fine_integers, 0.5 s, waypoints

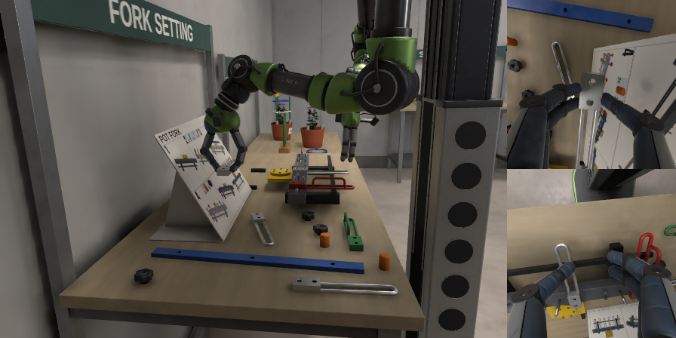R 122 -195 133, 10 9 -99, 0 100 9, 45, tips 0 -32 146, 12 30 147, -12 31 146. L 443 104 170, -5 15 -99, 100 0 -5, 24, tips 0 20 143, 12 -21 146, -12 -21 146. Base. Camera 216 1022 396, 16 -96 -24, -99 -16 -4
12166,-19453,13290,7,30393,1426,4546,0,-3199,14552,1152,3026,14672,-1152,3088,14639,44266,10353,16977,-21173,-21184,-1081,2394,0,1980,14330,1152,-2117,14567,-1151,-2132,14571,0,0,0

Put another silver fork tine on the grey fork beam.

11893,-19902,13247,1,30365,1502,4589,0,-3192,14557,1151,3059,14678,-1152,3037,14648,44020,9902,17162,-21162,-21180,-1149,902,0,-102,13441,1152,-228,13871,-1152,-343,13949,-4267,-9415,0
